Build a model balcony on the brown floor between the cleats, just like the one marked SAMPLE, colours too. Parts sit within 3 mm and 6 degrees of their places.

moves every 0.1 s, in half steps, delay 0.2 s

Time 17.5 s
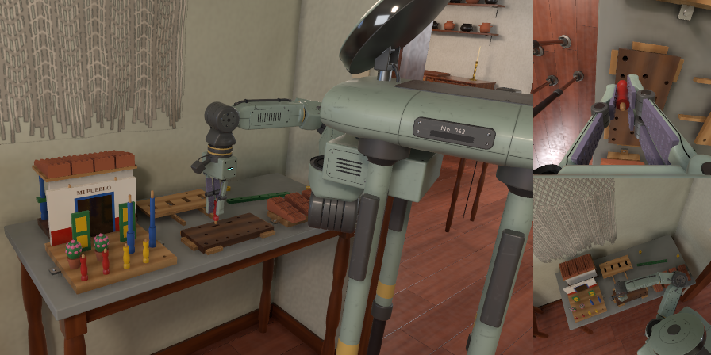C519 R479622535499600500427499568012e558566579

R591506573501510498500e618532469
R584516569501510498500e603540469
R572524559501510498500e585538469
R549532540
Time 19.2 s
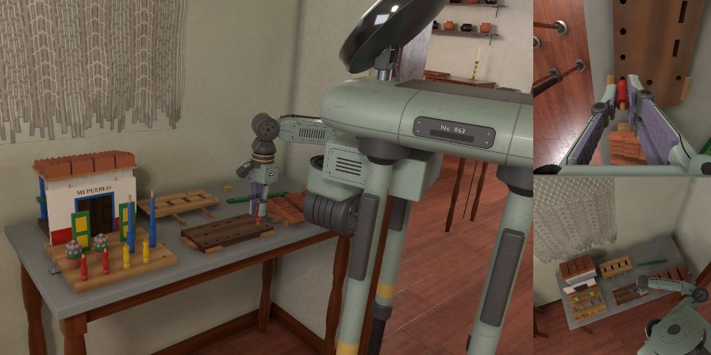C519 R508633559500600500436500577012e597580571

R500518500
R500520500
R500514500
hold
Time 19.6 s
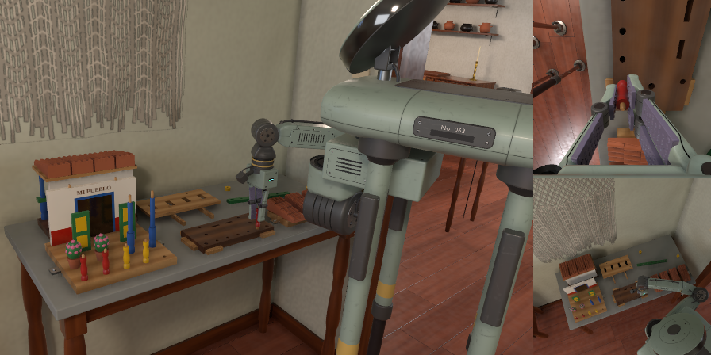C519 R508636559500600500436500577012e597582571

hold
R500500500500500500510
R500500500500500500509
hold
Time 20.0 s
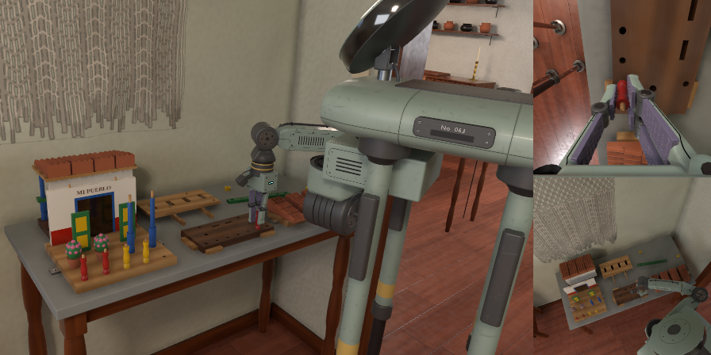C519 R508638559500600500436500577012e597583571

hold
R500496500
R500478500
R500454500
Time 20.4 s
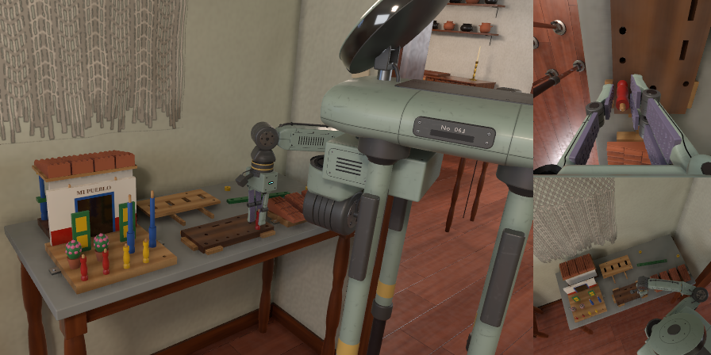C519 R508638559500600500436500577021e597583571

R498432499
R493420496500500500509e492454493
R475430480500496500500
R455448461500494500500
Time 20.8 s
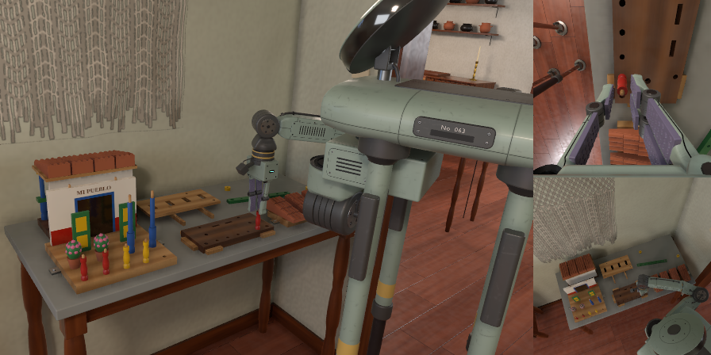C519 R508627559500600500436500577021e597579570

R433466444498492499500
R420476434498492499500
R413484428500490500500
R414490426500490500500
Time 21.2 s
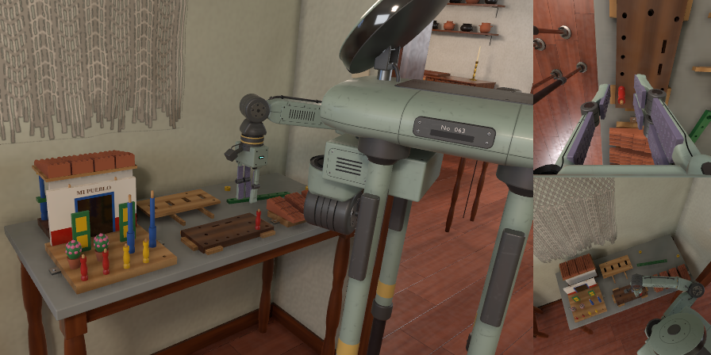C519 R500618552500600500434500575030e587570573

R412492425499490502500e384456505
R413494428499492502500e383466500
R411496427499490502500e370498507
R411500427499490502500e368508502
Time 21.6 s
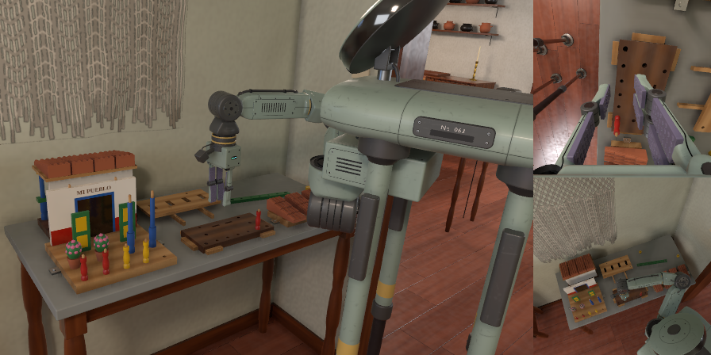C519 R480615535500600500428500569030e563560576

R411504427499490502500e375498485
R413504430499492502500e388482470
R411508427499490502500e391480459
R414512430499490502500e399484455
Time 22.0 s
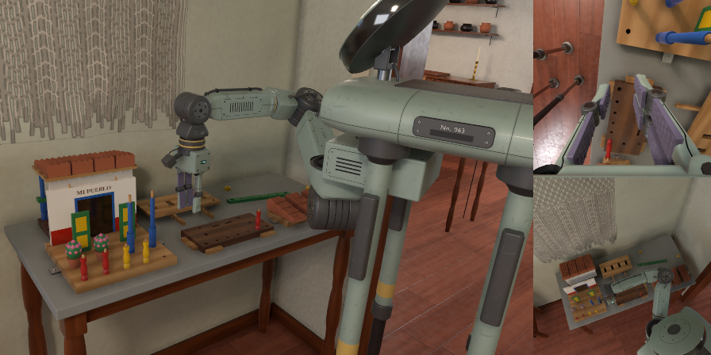C519 R461615520500600500423500564030e536559575

R420520434499492502500e404496457
R431528444499494502500e420502461
R453534463e445506473
R476530482499498502500e475504486
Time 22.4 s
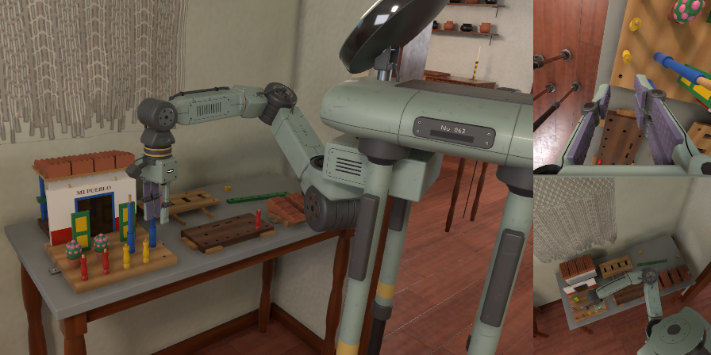C519 R444618505501600500420501559030e514556566

R491518495e493500496
hold
hold
hold
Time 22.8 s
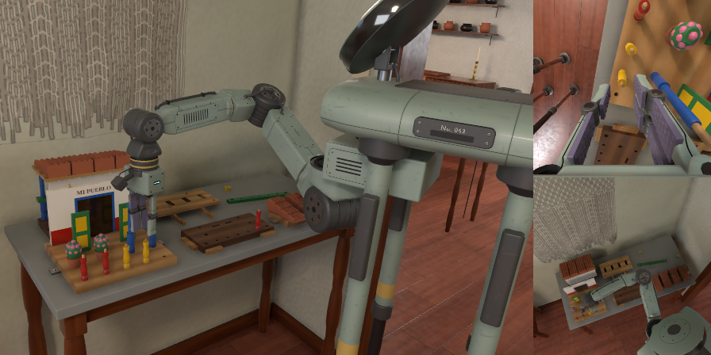C519 R440623502500600500419500558030e506556562

hold
R500510500
R502524501e500500500
R500544500e497496495
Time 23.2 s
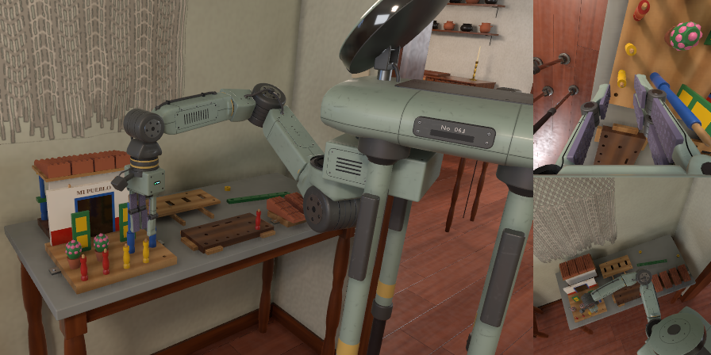C519 R440623502500600500419500558030e507556562

R500558500e496494493
R500562500500498500500e494494492
R499550502e494494492
R499528502e497496495
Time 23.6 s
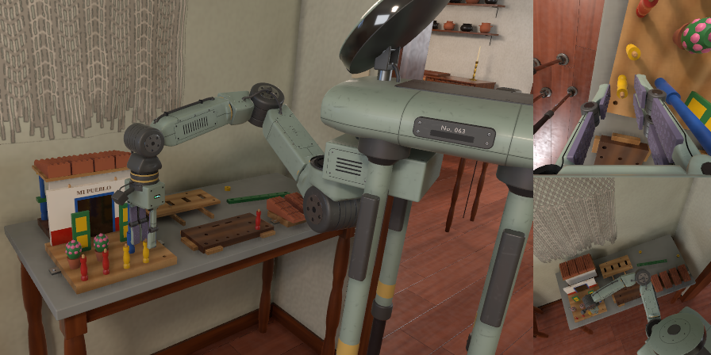C519 R440633501500600500419500558030e506556561

R502510501
hold
R500500500500500500470
hold
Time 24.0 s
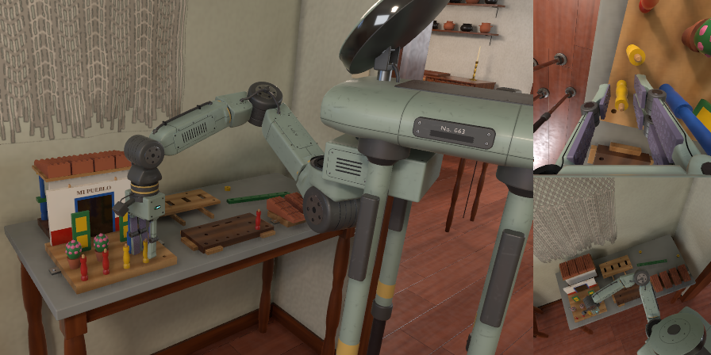C519 R440638502500600500418500558030e505555560

hold
hold
hold
hold
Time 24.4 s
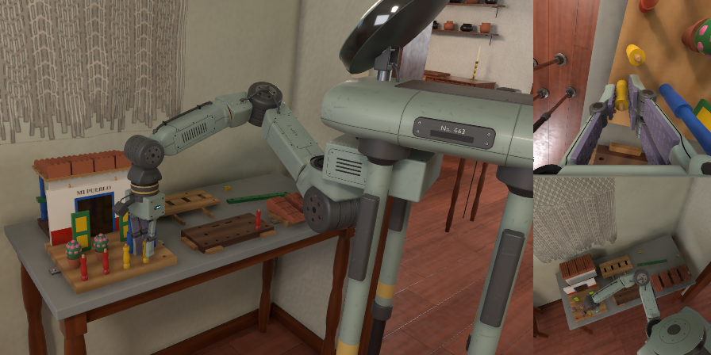C519 R440638502500600500418500558013e505555560

hold
hold
hold
hold
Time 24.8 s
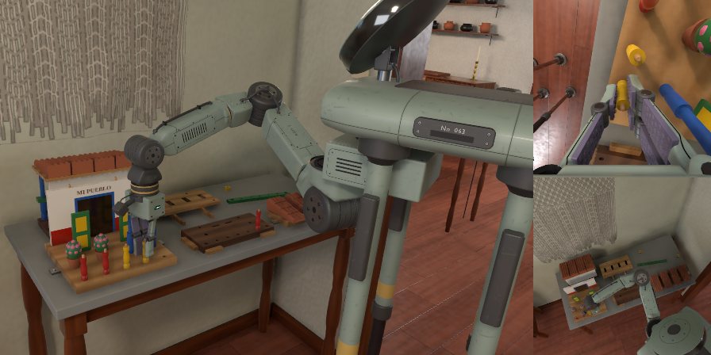C519 R440638502500600500418500558012e505555560

R500480500e505500506
R505460504e512500510
R524448518500504500500e537490517
R545450537500508500500e561488527
R565460555500510500500e585492538
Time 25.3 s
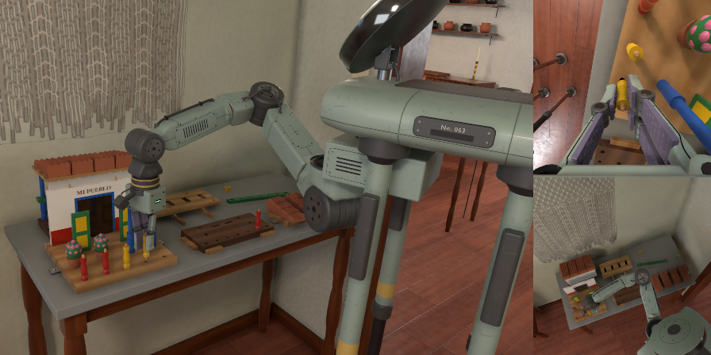C519 R440633502500600500418500558012e506555561

R580470568501510498500e599502545
R590478575501510498500e611516548
R590482575501510498500e608536549
R590484575501510498500e612544544
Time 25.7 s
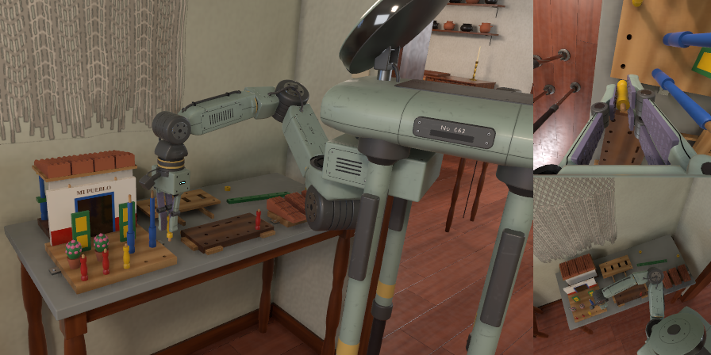C519 R455625514499600500423499563012e523554569

R590486575499510498500e619534530
R590492575499512498500
R590496577501512498500
R590500575501510498500
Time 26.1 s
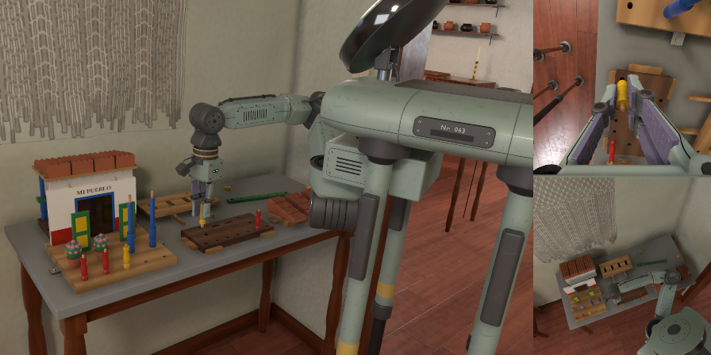C519 R473621530499600499428500569012e547561578

R590504575501510498500e622530483
R585514572501510498500e617518471
R575524562501508498500e597520469
R550532542501506498500
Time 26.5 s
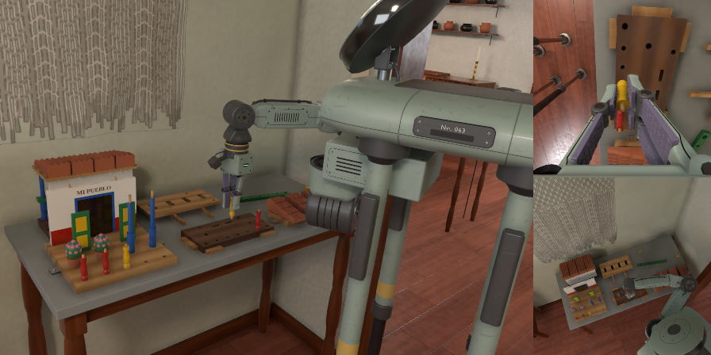C519 R492622546499600500433500575012e574567577

R527532523
R510520509
R503508503
hold
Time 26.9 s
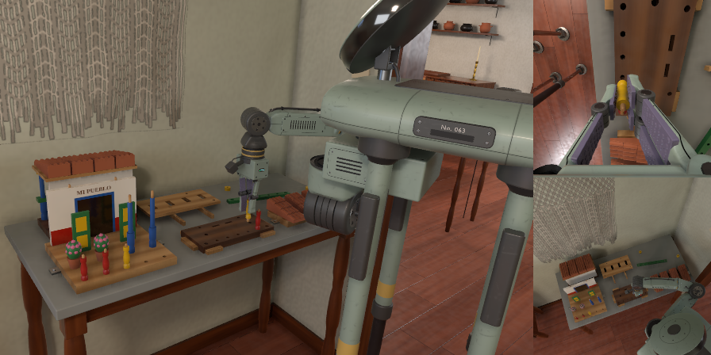C519 R501628553500600500436500577012e589572573

hold
R500514500
R500528500502500499500
R500532500
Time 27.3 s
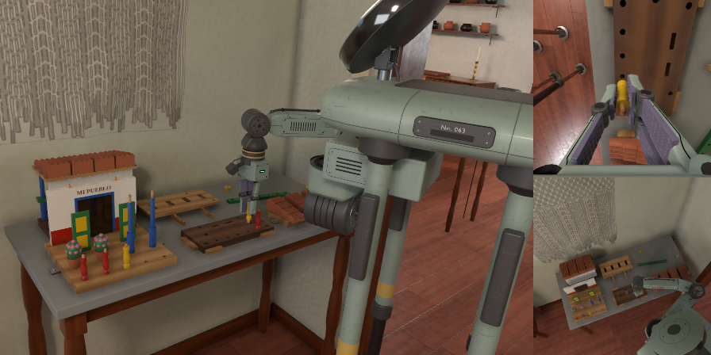C519 R501628553500600500436500577012e589573573

R498526499
R500518500
R500516500
R500518500
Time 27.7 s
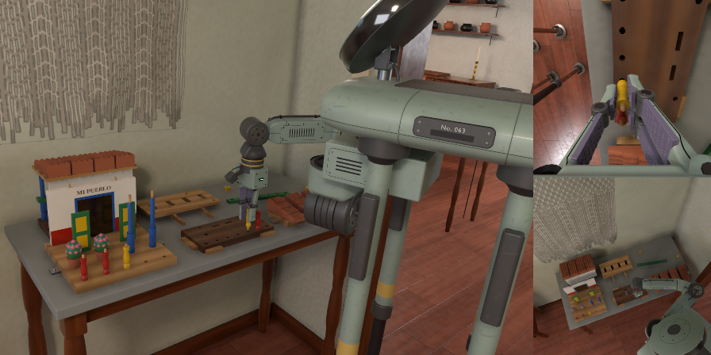C519 R501634553500600501436499577012e589574574

R501520498
R501514498
R500506500
hold
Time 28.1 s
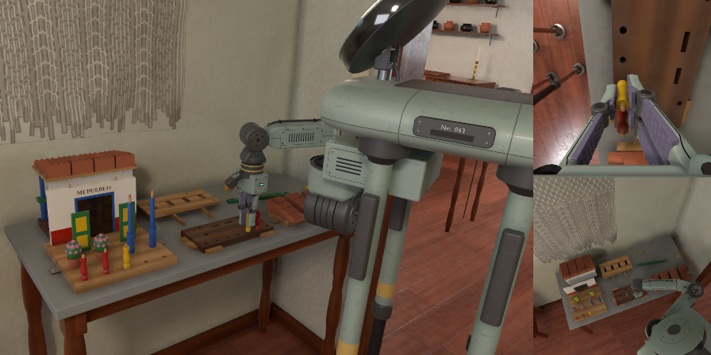C519 R501638553500600501436499577012e589576574

hold
R500500500500500500510
R500500500500500500509
hold
hold
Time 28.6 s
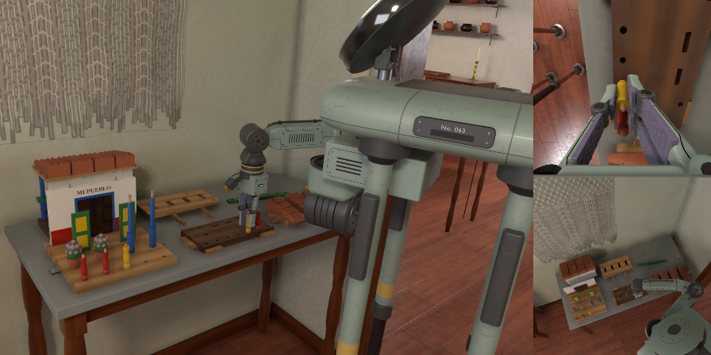C519 R501638553500600501436499577014e589576574

R499488502
R499464502
R498440499
R497422495e495462488
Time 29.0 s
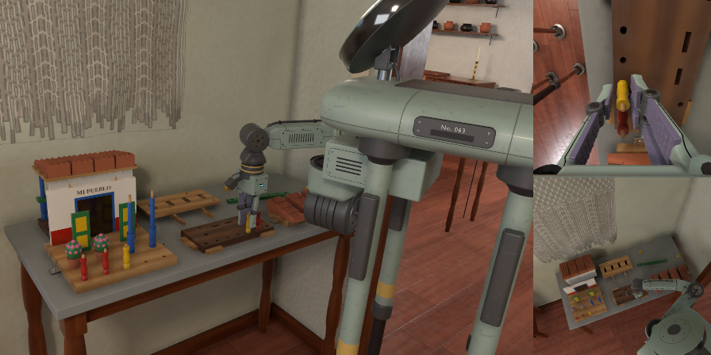C519 R501638553500600501436499577021e589576574

R484424485500500500509e477456493
R462442468500496500500e450458506
R436462449500494500500e416454514
R420476434500492500500
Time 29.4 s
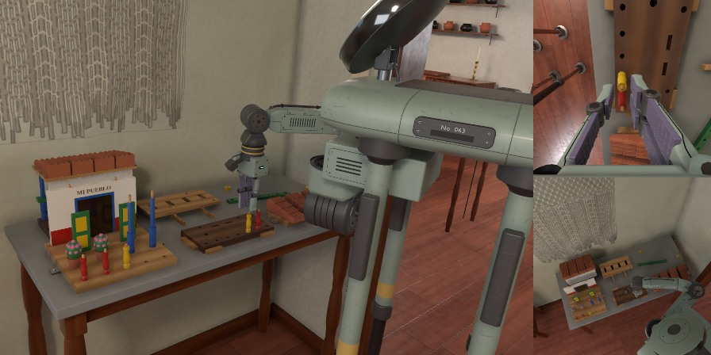C519 R500623552500600501436499577021e588569572

R412482425498492499500
R408488424498492499500e370478517
R409492427498492499500e366498514
R408494424499492502500e371486497
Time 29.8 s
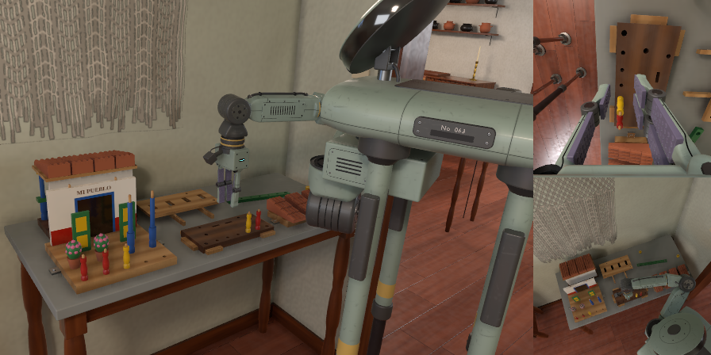C519 R485617540500600501432499573030e567560575

R410496425499492502500e387458472
R410494425499492502500e396444456
R408496424499490502500e396452450
R407500426499490502500e395474452
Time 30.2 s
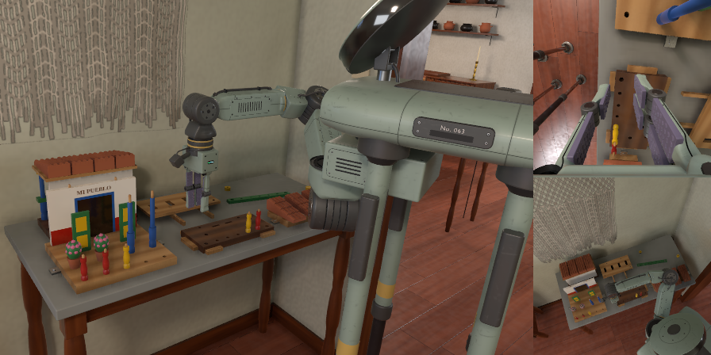C519 R466616524501600501428500569030e541555574

R409502427498490501500e395494454
R407504426498492501500e395504452
R408506424499492502500e400504445
R412510425501492504500
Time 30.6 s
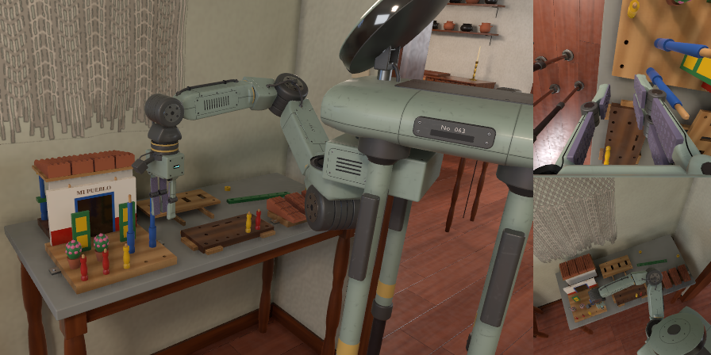C519 R448615509501600501423501564030e518549564

R417516429499492504500
R421524436499494502500e413542455
R441530455499496502500e433544467
R463532472e460530480
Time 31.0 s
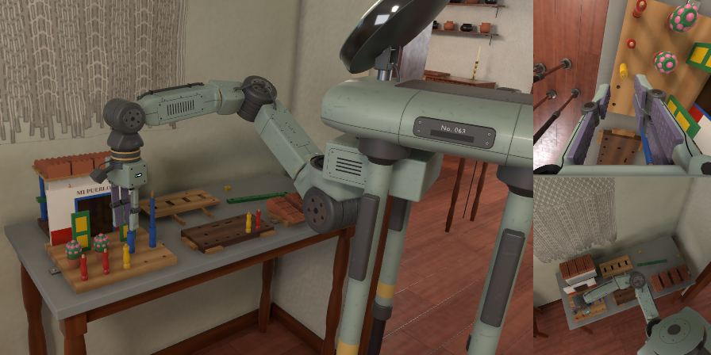C519 R429617493501600500420500560030e497552551

R483526488
hold
hold
R499500502
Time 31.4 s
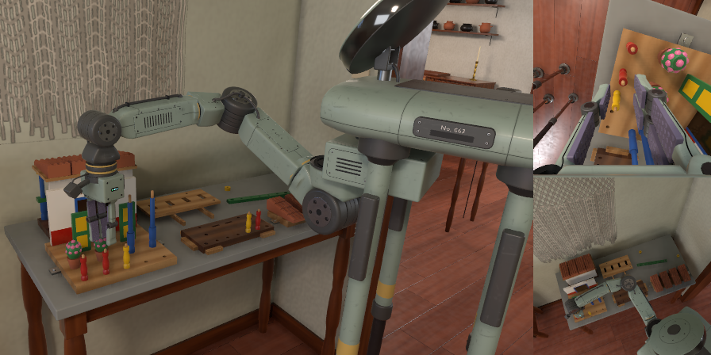C519 R421623485501600500419500558030e487558546

hold
R499506502500498500500
R499514502
R500532500e499500498
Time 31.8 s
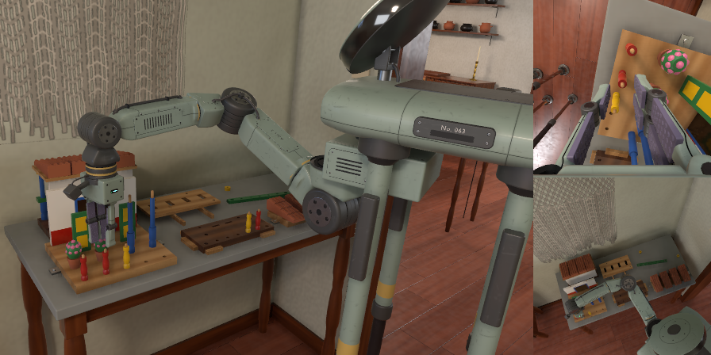C519 R420623485500600500419500558030e487558546

R500554500e497496495
R500562500e495498494
R500558500e495500494
R500542500e497500495
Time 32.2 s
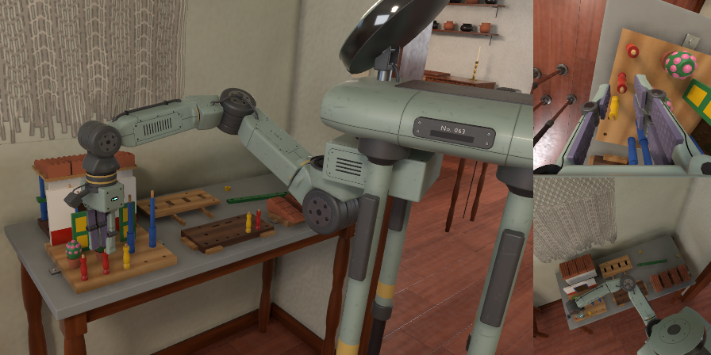C519 R420629486500600500418500558030e487559546

hold
hold
hold
R500500500500500500470
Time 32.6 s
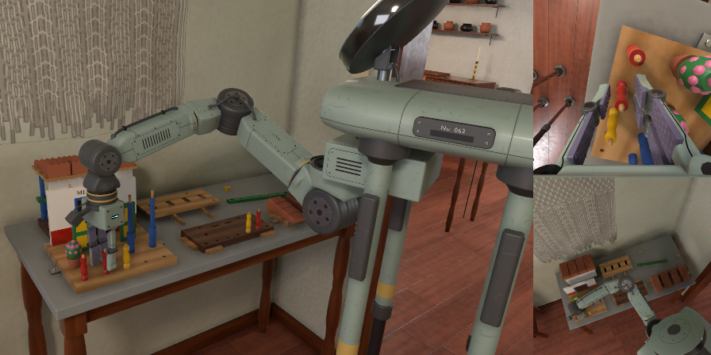C519 R420638486500600500418500558030e486559545

hold
hold
hold
hold
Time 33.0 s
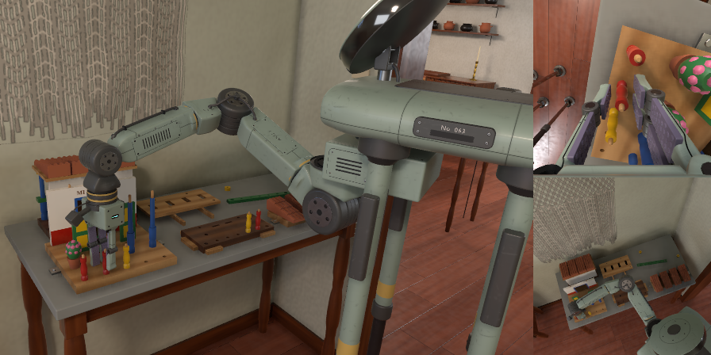C519 R420638486500600500418500558029e486559545

hold
hold
hold
hold
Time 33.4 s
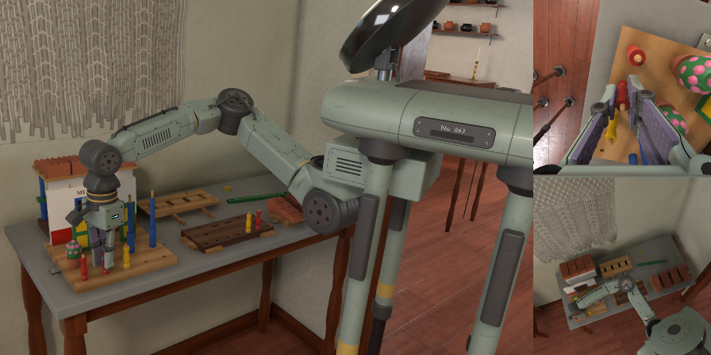C519 R420638486500600500418500558013e486559545

hold
R500480500
R502460499500498500500e507498506
R509452498500488500500e506508514
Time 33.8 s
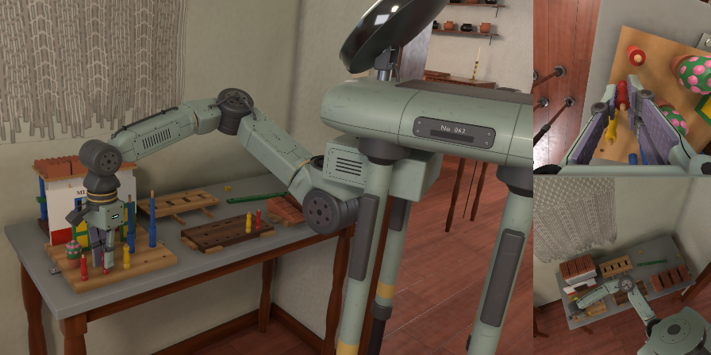C519 R420638486500600500418500558012e486559545

R517460499500476500500e506520523
R527468500500466500500e505532531
R536472505500462500500e507542538
R543480511501460498500e514532536
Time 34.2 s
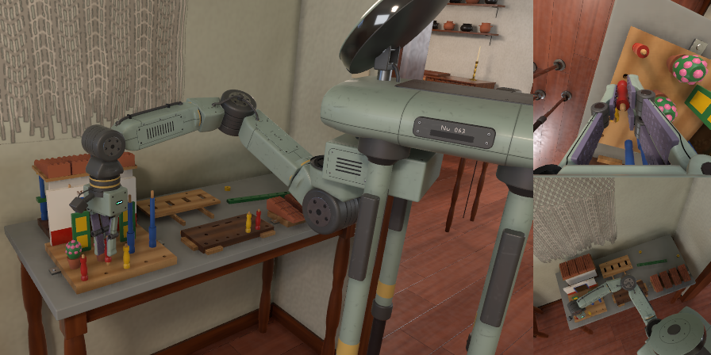C519 R423629485499600500412500548012e488560548

R545486516501460498500
R545488518501460498500
R544490522500460500500
R541494525501460498500
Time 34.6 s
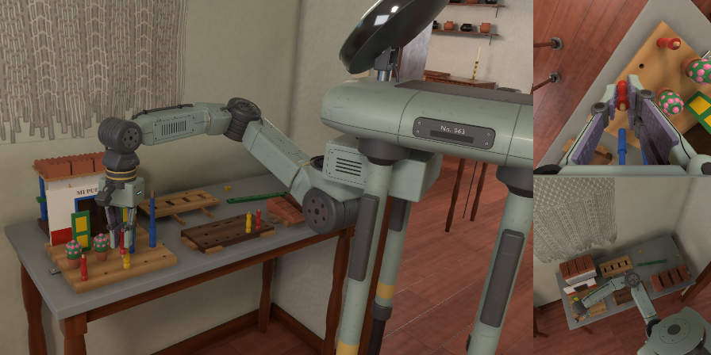C519 R432625488499600500402499521012e491566555

R538494526501460498500
R537494528501460498500
R538494532500460500500e535508529
R536494532501460498500e535508529
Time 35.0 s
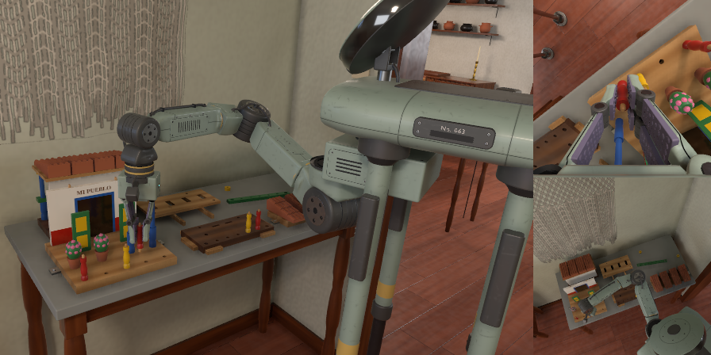C519 R440623493499600500400499492012e497568562

R536494532501460498500e535512529
R536496534501460498500e535516529
R535496536500460500500
R535496536500460500500e542510525
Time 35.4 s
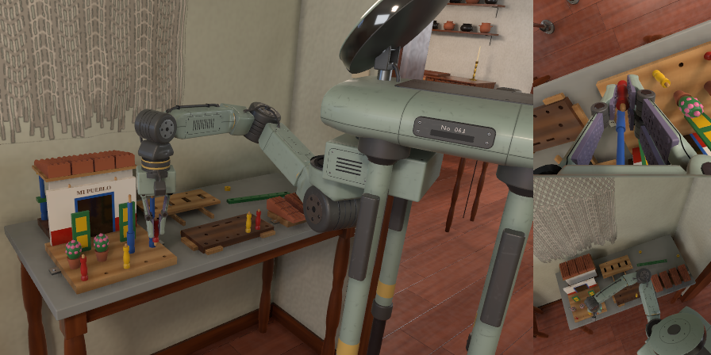C519 R448622500500600500407500464012e504570568

R534496533501460498500e544500522
R534496533501460498500
R533494535500460500500
R533498537500460500500
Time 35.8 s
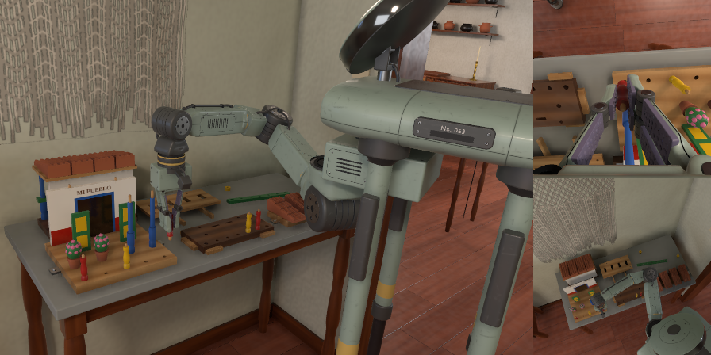C519 R455621507500600500421500439012e513572574

R533498537501460498500
R533498537501460498500e543512517
R535496538500460500500e557490513
R535496538502458501500e557494513
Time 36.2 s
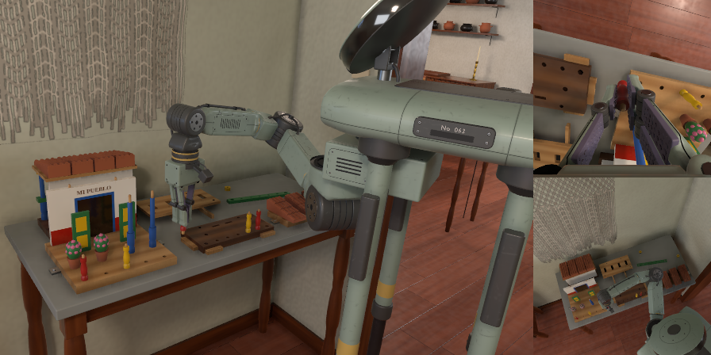C519 R462620514500600500442499419012e521577579

R535498536500458500500e555496510
R533500535501460498500e556492509
R533498537501460498500e554496508
R533500537500460500500e555502506
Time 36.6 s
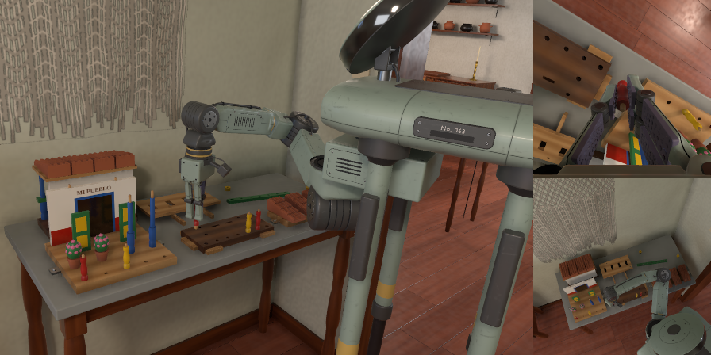C519 R469620522499600500468499405012e533577582

R533500537500460500500e560496503
R533500537500460500500e561492500
R533500535500460500500e554506502
R533504535500460500500e557498496
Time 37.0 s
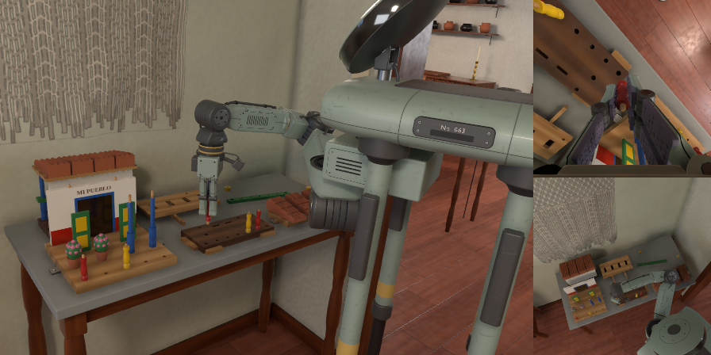C519 R474620529499600500493499400012e545576583

R533504537502460499500e555500498
R535506536502460499500e554502495
R534508533500460500500e557500492
R534512533500460500500e556510494
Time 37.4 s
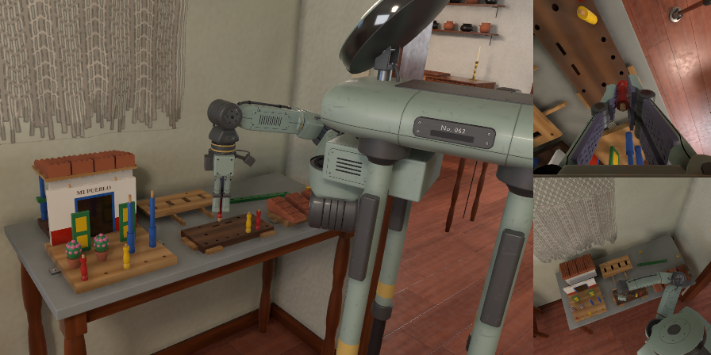C519 R482620537500600500525500403012e557576583

R534512533500460500500e551508490
R533516531500462500500e552506488
R532520526501466498500e547510491
R523524520500476500500e533522495
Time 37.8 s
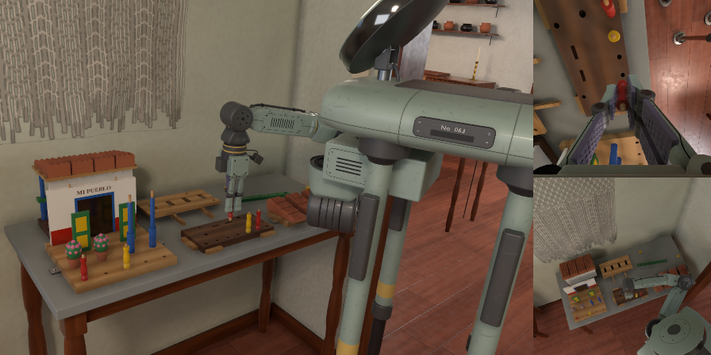C519 R489623544500600500551500414012e569578582

R515526513500488500500
R508518507
R504506501502498501500
hold
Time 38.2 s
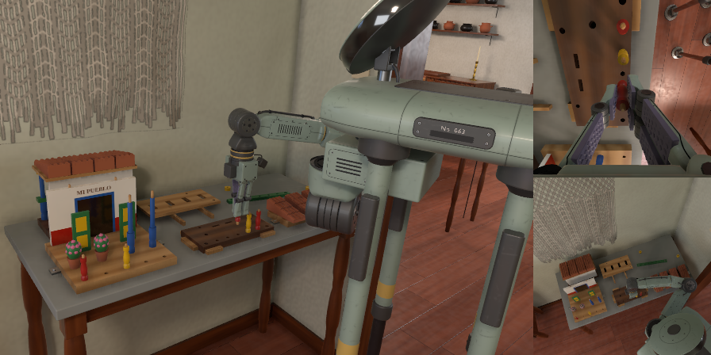C519 R494628548500600499563500423012e577582580

hold
R499514502
R501528502499500498500
R502532501
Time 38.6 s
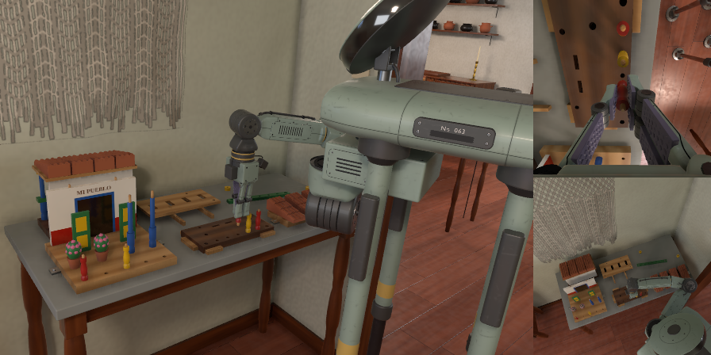C519 R494628548499600500564501423012e577582580

R500526500500500500500
R500520500
R500516500
R500518500
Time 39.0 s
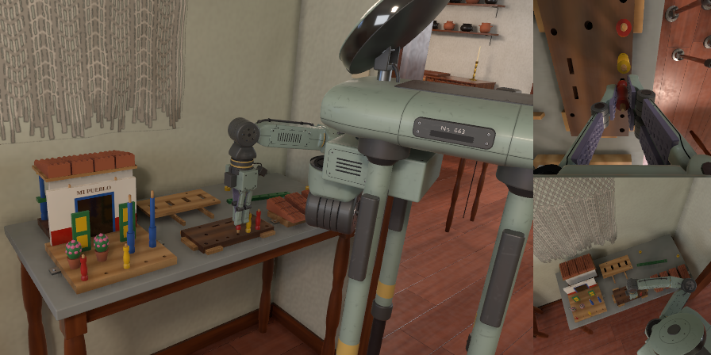C519 R494634548500600500564500423012e577586581

R500520500
R500514500
hold
hold
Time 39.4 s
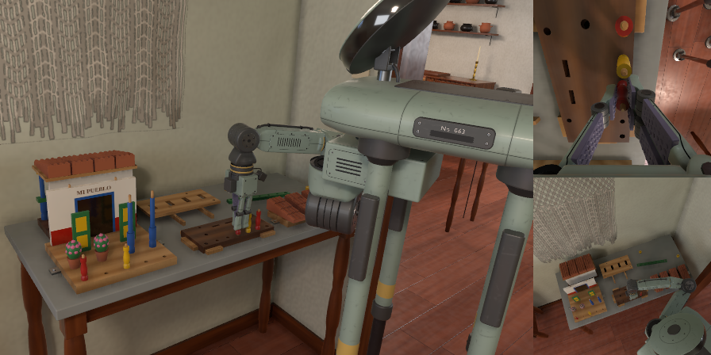C519 R494638548500600500564500423012e577588581

R500500500500500500510
R500500500500500500509
hold
hold
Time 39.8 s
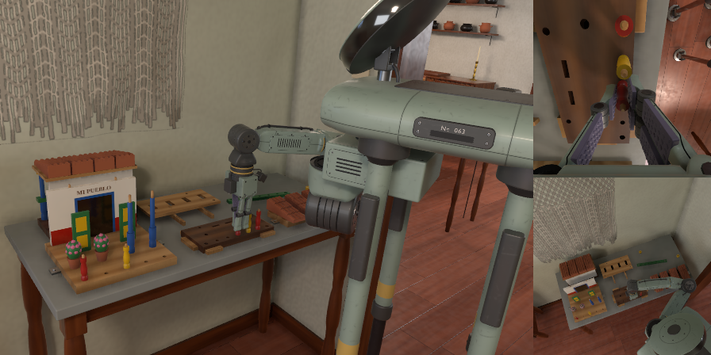C519 R494638548500600500564500423013e577588581

R500498500
R500480500e499484498
R500456500e499470496
R500434500
